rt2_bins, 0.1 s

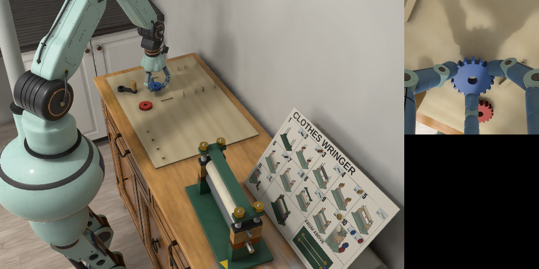R 417 281 49, 0 4 -100, 11 -99 -3, 38, tips 0 -26 145, 25 14 145, -23 13 145. Base. Camera -50 -1070 1061, 33 67 -67, 90 -44 1

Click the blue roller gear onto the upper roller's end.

0 125 110 138 136 127 126 213 128 128 128 128 128 128 128 128 128 128 128 128
